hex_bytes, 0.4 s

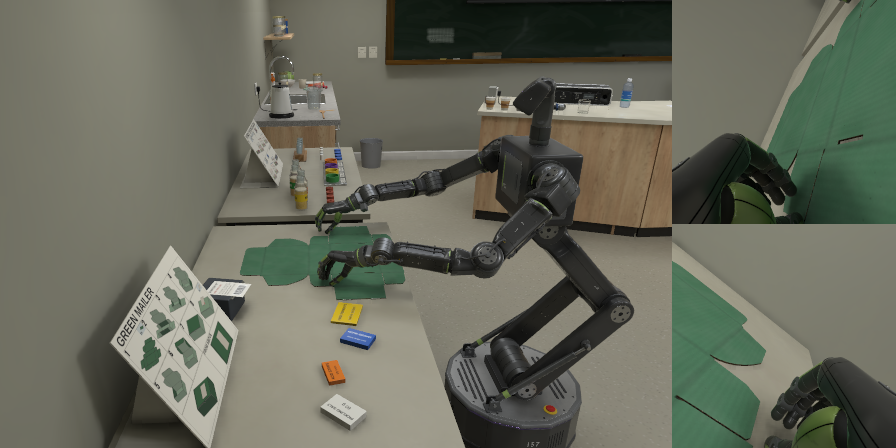R -57 788 1878, -42 91 -3, -90 -42 -5, 14, tips 15 31 125, 21 60 126, 4 60 126, -12 61 122, -28 63 109. L -30 788 1469, -53 85 -3, 64 38 -67, 14, tips 15 -31 125, 21 -60 126, 4 -60 126, -12 -61 122, -28 -63 109. Base. Camera 1610, 0 38 93, 100 1 0

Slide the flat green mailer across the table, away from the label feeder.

7F56CE771800800800DA48008008008008008008008008008008008008008008008C98BD75B800800800D647FD7F4805800800800800800800800800800800800800804800800
